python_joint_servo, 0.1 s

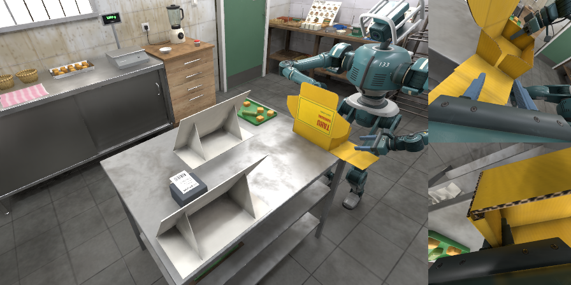R joints 80 39 -90 117 -125 86 84, 472 -130 854, 43 -5 -90, 8 100 -2, 9. L joints 97 63 -121 96 -15 48 -83, 461 188 880, 6 -88 -47, -95 -20 25, 60. Torso joints 320. Base. Camera 1557 526 1634, -46 -65 -60, -79 61 -6
right.servo_j([1.404, 0.679, -1.567, 2.036, -2.183, 1.501, 1.461])
right.gripper.move(0.009)
left.servo_j([1.689, 1.099, -2.110, 1.669, -0.264, 0.843, -1.457])
left.gripper.move(0.060)
torso.move(0.320)
base.move(0.000, 0.000, 0.000)

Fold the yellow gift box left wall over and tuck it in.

right.servo_j([1.407, 0.660, -1.589, 2.032, -2.210, 1.530, 1.466])
right.gripper.move(0.000)
left.servo_j([1.745, 1.232, -2.164, 1.789, -0.306, 0.750, -1.194])
left.gripper.move(0.025)
torso.move(0.318)
